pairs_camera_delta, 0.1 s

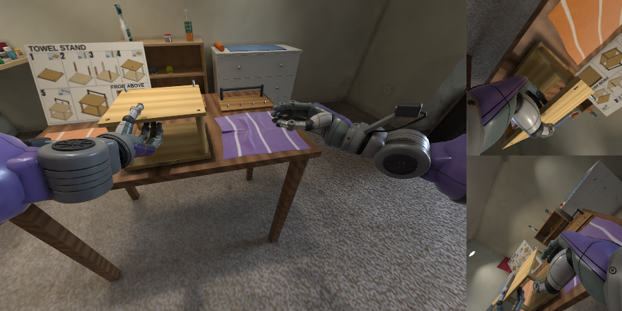R 105 -87 374, -100 -2 5, 5 -65 76, 47, tips 15 16 124, 21 77 126, 4 78 126, -13 78 122. L -221 -94 417, 3 -85 52, 6 -52 -85, 41, tips 15 -19 124, 21 -75 126, 4 -75 125, -12 -75 122. Base. Head -12 40. Camera 352, 0 -77 -64

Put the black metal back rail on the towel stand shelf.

R: position x=+1 y=-3 z=+5 rotation rx=+1.0 ry=+2.0 rz=-1.6 grip=+1 thumb thumb_x=+0 thumb_y=+0 thumb_z=+0 ring ring_x=+0 ring_y=+0 ring_z=+0 | L: position x=+1 y=+13 z=-16 rotation rx=+0.0 ry=+0.0 rz=+0.0 grip=+1 thumb thumb_x=+0 thumb_y=+0 thumb_z=+0 index index_x=+0 index_y=+0 index_z=+0 middle middle_x=+0 middle_y=+0 middle_z=+0 ring ring_x=+0 ring_y=+0 ring_z=+0 | base forward=+0 left=+0 turn_left=+0.0
